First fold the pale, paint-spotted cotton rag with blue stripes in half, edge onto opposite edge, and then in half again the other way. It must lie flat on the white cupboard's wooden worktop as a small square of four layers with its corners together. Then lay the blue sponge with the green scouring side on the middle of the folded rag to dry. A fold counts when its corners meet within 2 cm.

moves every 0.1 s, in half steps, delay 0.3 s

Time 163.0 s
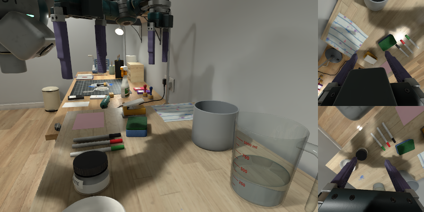C518 R461516354500600500547500588080e428466311 L498516420500600500452500412080e465474462

hold
L492516491498514499500
L480540477497538497500
L470560468495556496500
L466570462493566496500
L466570462490566497500
L466568462490568497500
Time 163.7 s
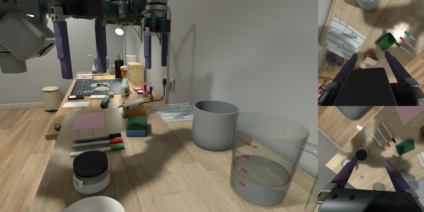C518 R461516354500600500547500588080e428466311 L494523416501600498434500425080e464475463

L466572462493566496500
L465582459493562496500
L466584462493554496500
L470576468495546496500
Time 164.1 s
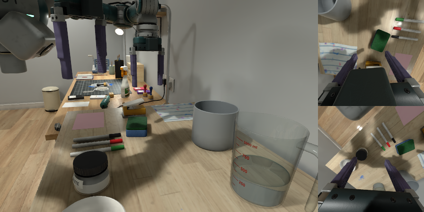C518 R461516354500600500547500588080e428466311 L488537409502600492407498462080e463478464

L481550479497530497500
L490522491498514499500
L499504497
hold
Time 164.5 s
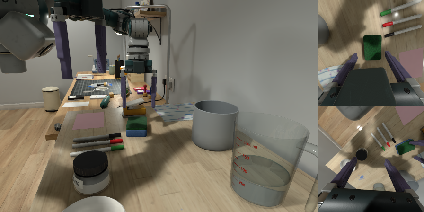C518 R461516354500600500547500588080e428466311 L482552402501599488400500493080e463484461

hold
L501520498
L499542497
L497556497498500499500
L501554498
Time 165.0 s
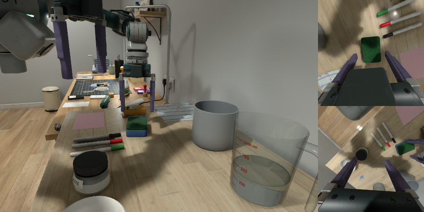C518 R461516354500600500547500588080e428466311 L482553402501599488400500495080e463485461

L501546498
L500536500
L500520500
hold
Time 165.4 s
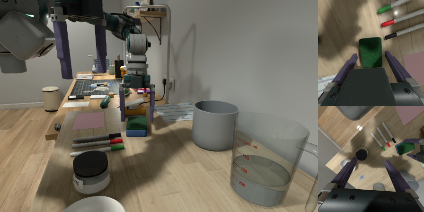C518 R461516354500600500547500588080e428466311 L482563402501599487400500495080e463489459

hold
hold
L499500502500500500473
hold
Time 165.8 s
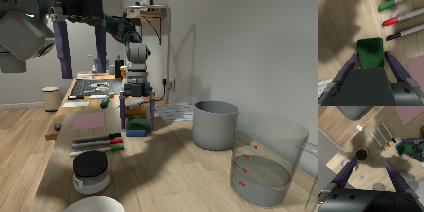C518 R461516354500600500547500588080e428466311 L482567401501599487400500495080e463490459

hold
hold
hold
hold
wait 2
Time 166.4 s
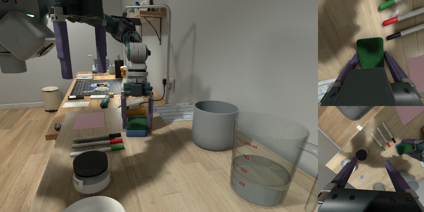C518 R461516354500600500547500588080e428466311 L482567402501599487400500495063e463490459

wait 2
L504474495
L509452484500496500500
L529452457500480500500
L545470426500464500500e540516435
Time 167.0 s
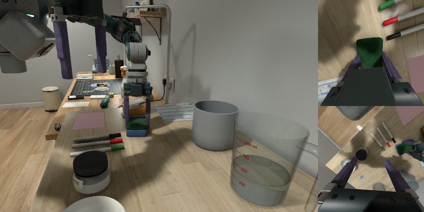C518 R461516354500600500547500588080e428466311 L481567402501599487400500495054e463490459

L558486403500452500500e545530405
L563492394500448500500e542528389
L556498390500450500500
L547500387501454498500
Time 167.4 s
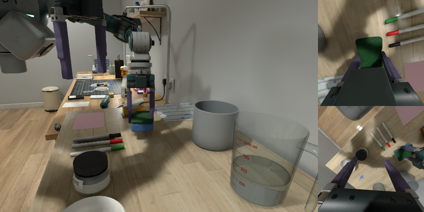C518 R461516354500600500547500588080e428466311 L488559391503599487402500479054e470492448

L540502382501454498500
L535504383501456498500
L527518402501464498500
L519532426499474497500
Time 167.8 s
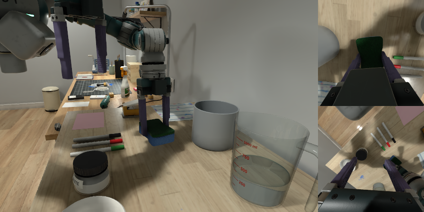C518 R461516354500600500547500588080e428466311 L498558369506599490415500447054e474496423

L511542459499486497500
L505542485
L503528499
L501512503
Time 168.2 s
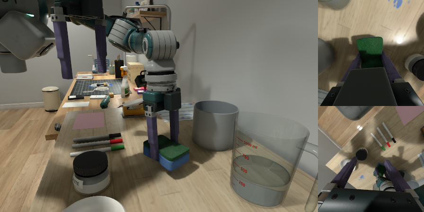C518 R461516354500600500547500588080e428466311 L503562351508599492429500429054e471496403

hold
hold
hold
R500500500500500500460 L500500500500500500518
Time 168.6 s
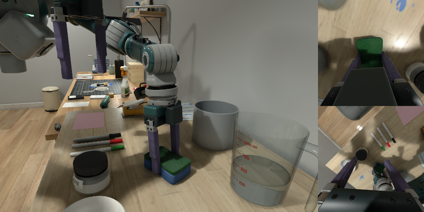C518 R461516354500600500547500588080e428466311 L503567350509599492430500429054e470497402

R500500500500500500460
R500500500500500500460
R500500500500500500460
R500500500500500500468
hold
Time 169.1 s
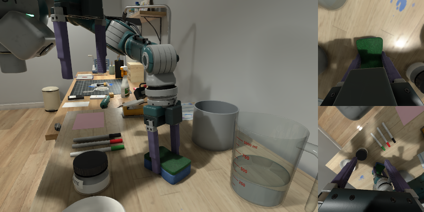C518 R461516354500600500547500588070e428466311 L503567350509599492430500429063e470497402

hold
hold
hold
hold
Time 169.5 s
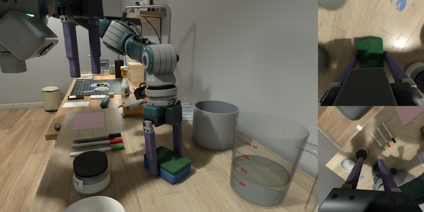C518 R461516354500600500547500588035e428466311 L503567350509599492430500429072e470497402

L500486500
L500460500
L500438513500496500500
L498428533498488499500
R499512502506510502500 L495442568499478497500
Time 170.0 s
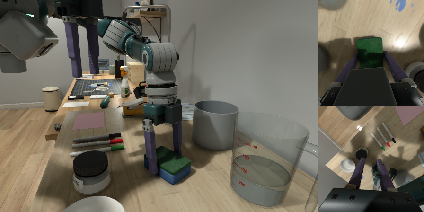C518 R461516354500600500547500588034e428466311 L503563350509599492430500429072e471496403

R501530503519530506500 L493468603499468497500e515498610
R501546503529546509500 L490490625499462496500
R501552503532552510500 L489500635499460496500
R501552504530552510500 L493502634499458496500
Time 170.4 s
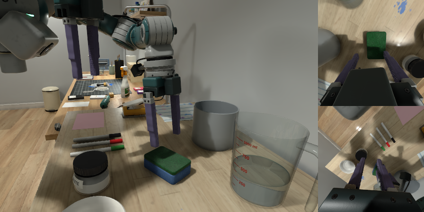C518 R461519355499600505555496584034e427468309 L503552362512599492440501420072e475495419

R503550505530552510500 L501502635501458498500
R506550508532552510500 L512504634501458496500
R505548512532552510500 L525506632499458496500
R505546516530552510500 L532508632499456496500
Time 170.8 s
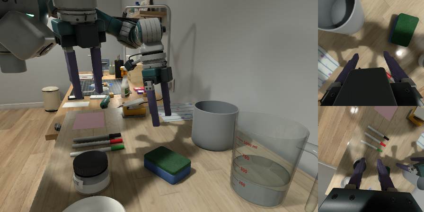C518 R461529356498596528581485556034e422479301 L502552389518598495465502406072e471494444

R505544523530552510500 L536508631499456496500
R504544527532552510500 L538510630500458494500
R505544531532552510500 L542512627500462494500
R504542533532552510500 L543518621499464496500
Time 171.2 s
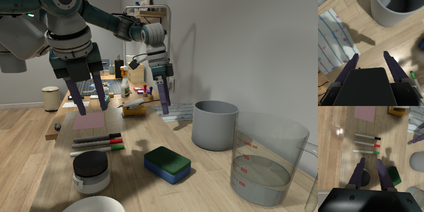C518 R462538359505588548597484520034e415489296 L508553415522598500495501400072e463487460

R506542535530552510500 L546522613499468496500
R506540533530550510500 L543522596499474496500
R505536531529548509500 L538520579501480496500
R503526522523538507500 L525514552501488498500
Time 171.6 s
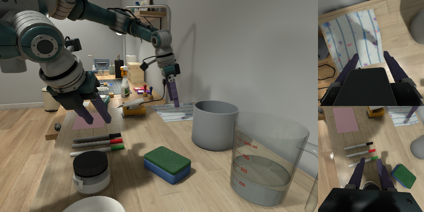C518 R463547365519576562598491481034e407500295 L516556439524597505520500402072e458482467

R503514511 L513508525501494498500
R501504503
hold
hold
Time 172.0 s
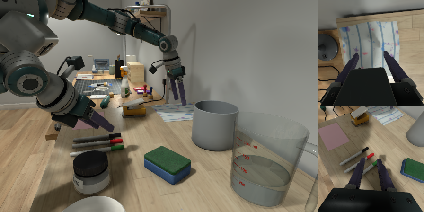C518 R464552370532567567590501456034e401507296 L522559451525597507529499404072e459482467

L498504499
L498520499
L498538499
L501544498502502501500
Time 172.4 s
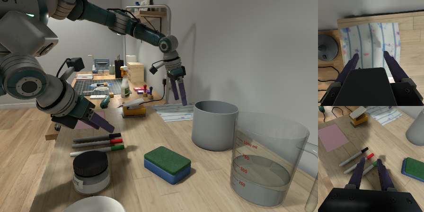C518 R464552370532567567590500456034e401507296 L522559451526596508530500405072e459483467

L501538498
L501522498
L499508502500500500500
L500502500
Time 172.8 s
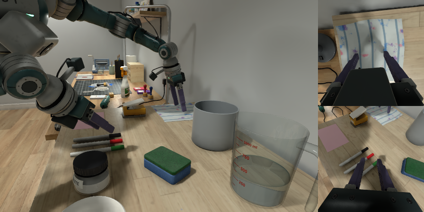C518 R464552370532567567590500456034e401507296 L522567451525596508529500404072e459487464

hold
L500502500
hold
hold
L503502490500498500500
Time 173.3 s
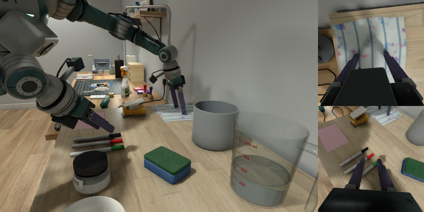C518 R464552370532567567590500456034e401507296 L522568451525596508529500404072e460487464

L506502475500492500500
L509502459500486500500
L511502445500482500500
R500500500 L512504441500478500500
L512504441500474500500
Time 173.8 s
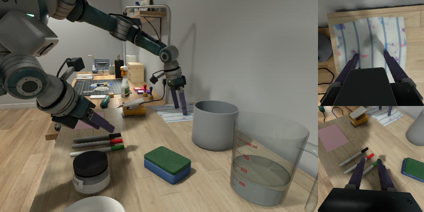C518 R464552370532567567590500456034e401507296 L523568447525596509534500406072e461489462

L508506448500472500500
L503506457500472500500
L500506468500478500500
L497506482500488500500
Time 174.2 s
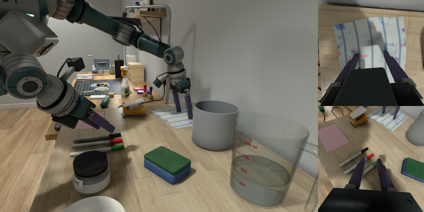C518 R464552370532567567590500456034e401507296 L526568436523596513549500413072e465494454

hold
hold
hold
L492506491499494502500
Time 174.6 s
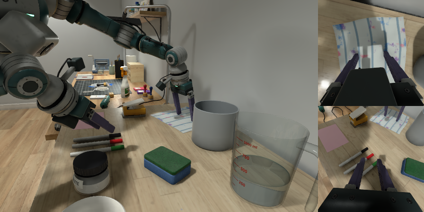C518 R464552370532567567590500456034e401507296 L526568432522596516558500418072e467495451

L485504482499482502500
L471506472497474501500
L458508466499472502500
L449510461499476502500
L444514457499484502500
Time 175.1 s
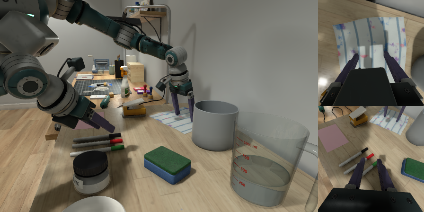C518 R464552370532567567590500456034e401507296 L523568430520596517565500424072e467496450

L441516454
L440518451
L439520447
L440522445
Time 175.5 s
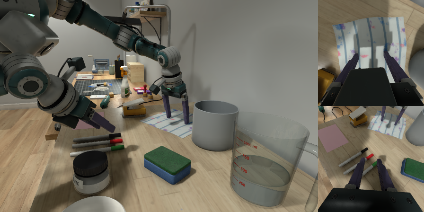C518 R465552370532567567590500456034e401507296 L515568422518596520574500433072e466498449

L444522446
L450522453
L461522464
L473522479
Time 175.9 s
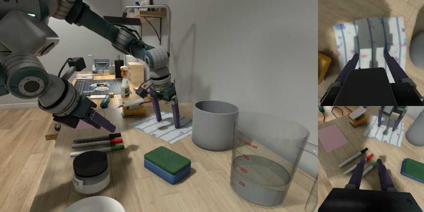C518 R465552370532567567590500456034e401507296 L506568413519596520574500433072e465501447

hold
hold
hold
L489492496
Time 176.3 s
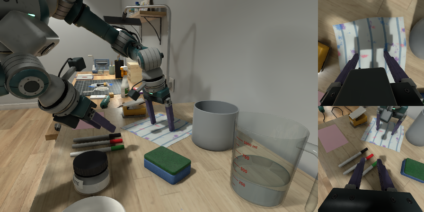C518 R465552370532567567590500456034e401507296 L502568409519596520574500433072e465503445

L486482498
L493464510
L498456520
L498466518
hold
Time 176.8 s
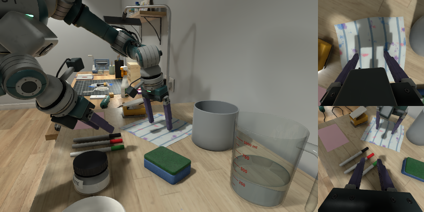C518 R464552370532567567590500456034e401508296 L500565409517597519574500433072e465501447

hold
L500500500
hold
R504504514 L501498509497500501462
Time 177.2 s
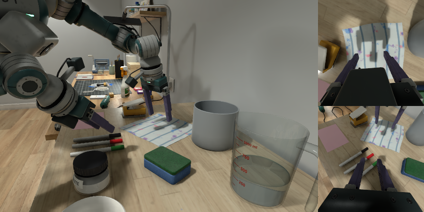C518 R464552370532567567590500456034e401507296 L500561411517597519574500433072e465499449

R509510537503500499500 L500496525494500506500
R517516566505500497500 L501494544488500511500
R521520586 L501492557485502514500
R525520600503500497500 L500490565482502515500
R525518607 L495492568482504517500
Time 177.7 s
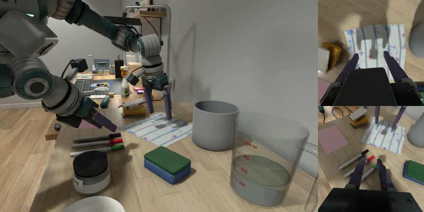C518 R466554377533566568590500456034e404510301 L500560415513598515574500433068e464496454

R521514605503502499500 L490494566482504517500
R517510598 L485498560482502515500
R514506580 L484502550485500514500
R511504564 L485504539488502511500
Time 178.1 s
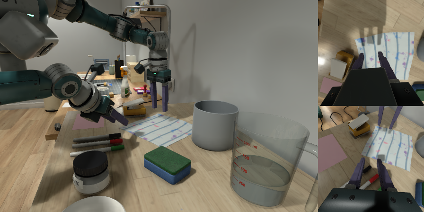C518 R471558398533564569590500457034e411513317 L499558429502600503572500431034e459487465

R508504542 L490502526491502508500
R502502520 L496500513
hold
R500500500
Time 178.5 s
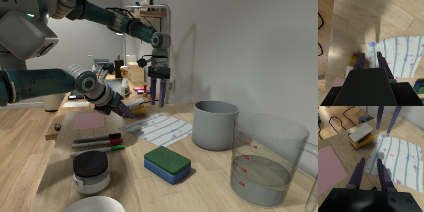C518 R473559411534564569590500456034e415513329 L497559437495600494571500430034e456480469

hold
R500504500 L498504499
R495520496 L496524499
R491536495 L494544498
R489540494 L494550498
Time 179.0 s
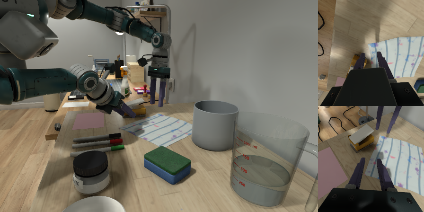C518 R473559412534564569590500456034e415513330 L496559437494600493571500430034e456480469

R492532498498498499500 L495542496
R496520499 L498526499
R499510502500500500500 L498512499
L500506500
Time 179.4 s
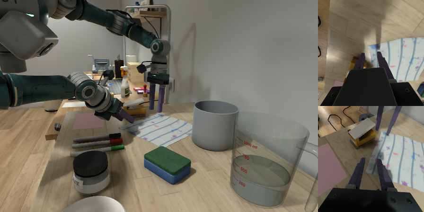C518 R471565411534564569590500456034e413515331 L495566437494600494571500430034e456485468

R501502503
R500502500
hold
hold
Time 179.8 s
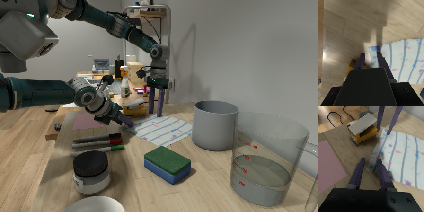C518 R471567411534564569590500456034e413515332 L495569437494600493571500430034e456486468

hold
R500502500 L498504499501500503500
hold
R500504500
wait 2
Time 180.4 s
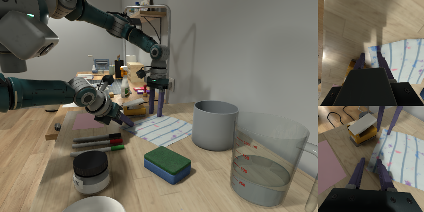C518 R471567412534564569590500456034e413515332 L496569437494600494571500430034e456486467

R498504499499500502466 L497504501500500500466
hold
hold
hold
hold
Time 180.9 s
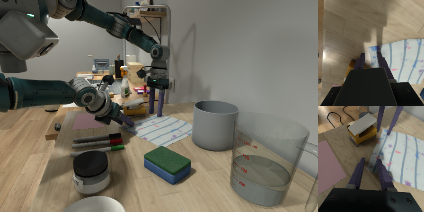C518 R472567412534564569590500456034e413515332 L496569437494600493571500430034e456486468

hold
hold
L496504499
hold
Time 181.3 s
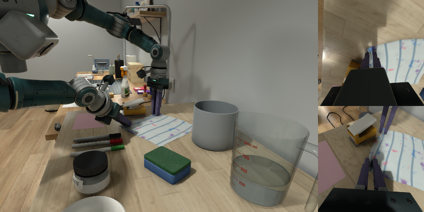C518 R472567412534564569590500456003e413515332 L496569437494600493571500430003e456486468

hold
R496478501503510503500 L496472501502500501500
R499454497506520506500 L499442497504500499500
R520436483510528507500 L520428483506498495500
R543440465512530510500 L541438465504498495500
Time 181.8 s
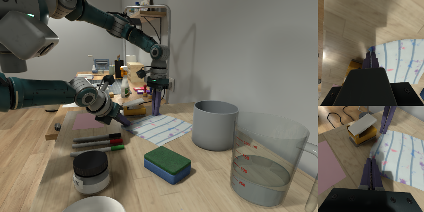C518 R471566412534564569589501455002e413516331 L495567437494600494571500430002e456485468

R554454454512528508500 L553454452503498497500
R553468454509522505500 L553468452503498497500
R535484469506514502500 L533484469
L515494486
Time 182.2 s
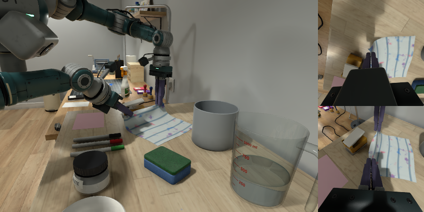C518 R479554405545561565577511437002e412516327 L503554430497600497572500431002e459485465

hold
hold
hold
hold
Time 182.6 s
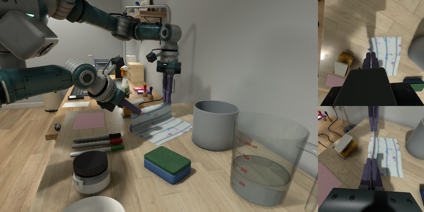C518 R482553402547560565574512434002e412515326 L506552427498600498573500431002e462488461

hold
R523504480504508501500 L521506481
R546508460508516502500 L543512463503500499500
R564514443510524503500 L561518448503500497500
R567522442511526504500 L565524447504500495500
R558534451511526504500 L556538455504498495500
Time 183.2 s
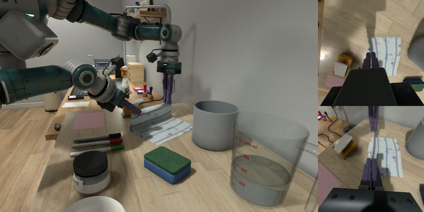C518 R485553400549559564572514432002e413514326 L509553425498600498573500431002e465491456

R544544460510524503500 L544552461504498495500
R527544473508520502500 L529554476504500495500
R518536485506514502500 L519544485
R509522492504508501500 L511528493
